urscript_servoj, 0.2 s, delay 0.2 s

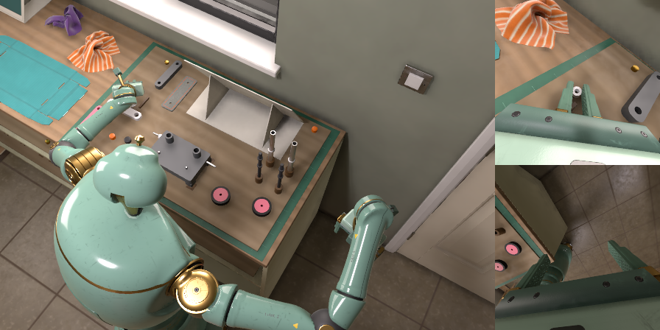R joints 105 65 -72 91 -147 146 148, 498 -416 1058, 0 0 -100, 0 -100 0, 110. L joints 0 48 16 100 26 -76 -99, 463 656 832, 48 67 -57, 82 -58 0, 17. Torso joints 258. Base. Camera -4 -502 2248, 34 35 -88, 72 -69 0
servoj([1.8341, 1.1271, -1.2483, 1.5890, -2.5610, 2.5554, 2.5878]) # right
rq_move(0) # right
servoj([-0.0040, 0.8453, 0.2765, 1.7466, 0.4482, -1.3266, -1.7201]) # left
rq_move(216) # left
set_torso([0.258])
set_base([0.000, 0.000, 0.0000])

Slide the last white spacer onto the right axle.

servoj([-0.0029, 0.8778, 0.3240, 1.8073, 0.5370, -1.4210, -1.7230]) # left
rq_move(255) # left
